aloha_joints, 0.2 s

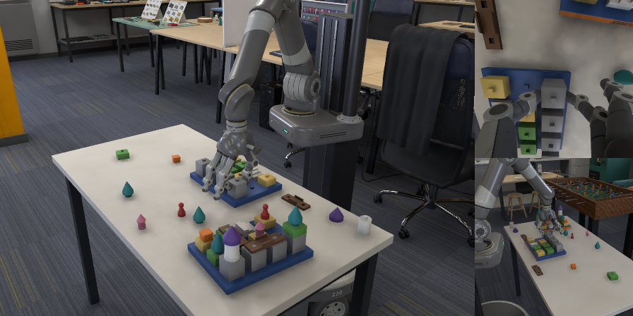R joints -29 24 11 112 -20 51 14, 445 309 69, 0 0 -100, 96 29 0, 38, tips 0 -33 175, 30 94 177, 0 28 178, -30 95 176. Torso joints 630. Base. Camera 854 1399 684, -32 -85 -42, -94 35 0
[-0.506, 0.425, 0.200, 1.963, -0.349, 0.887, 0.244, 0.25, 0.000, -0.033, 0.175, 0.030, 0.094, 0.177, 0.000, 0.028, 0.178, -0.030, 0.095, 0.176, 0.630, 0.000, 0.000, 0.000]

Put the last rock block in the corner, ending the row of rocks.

[-0.506, 0.425, 0.201, 1.962, -0.350, 0.887, 0.244, 0.29, 0.000, -0.037, 0.175, 0.030, 0.094, 0.177, 0.000, 0.032, 0.178, -0.030, 0.095, 0.176, 0.630, 0.000, 0.000, 0.000]
